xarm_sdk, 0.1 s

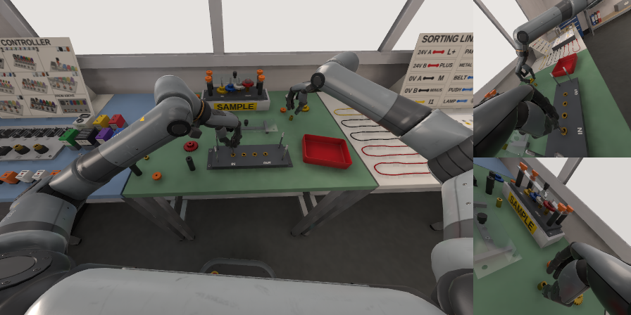R 713 -204 861, -1 0 -100, 88 48 -1, 21, tips 17 28 123, 25 66 125, 6 65 124, -13 40 67. L 475 42 883, -1 -11 -99, -54 83 -9, 0, tips 17 -45 123, 24 -57 125, 6 -51 123, -13 -42 58. Base. Camera 125 4 1251, 62 4 -78, 6 -100 0
right.set_servo_cartesian([713.4, -203.5, 861.2, -179.5, -0.2, 118.7])
right.set_gripper_position(184)
right.move_thumb(16.7, 28.0, 123.4)
right.move_index(25.2, 65.6, 124.9)
right.move_middle(5.6, 65.1, 124.4)
right.move_ring(-13.1, 40.0, 66.9)
left.set_servo_cartesian([474.5, 42.3, 882.6, -174.8, -4.0, -147.3])
left.set_gripper_position(0)
left.move_thumb(17.4, -44.6, 122.6)
left.move_index(24.3, -56.5, 125.0)
left.move_middle(5.6, -50.6, 122.7)
left.move_ring(-13.5, -42.4, 58.1)
base.move(0.0, 0.0, 0.0)

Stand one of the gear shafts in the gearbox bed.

right.set_servo_cartesian([714.2, -203.2, 860.6, -179.4, -0.2, 118.7])
right.set_gripper_position(185)
right.move_thumb(16.5, 27.7, 123.2)
right.move_index(24.9, 65.4, 124.6)
right.move_middle(5.6, 64.8, 124.1)
right.move_ring(-13.2, 40.2, 67.1)
left.set_servo_cartesian([474.6, 42.3, 875.5, -175.0, -4.2, -147.3])
left.move_thumb(17.4, -49.6, 120.6)
left.move_index(24.4, -53.0, 123.6)
left.move_middle(5.6, -49.9, 122.9)
left.move_ring(-13.4, -42.4, 57.6)
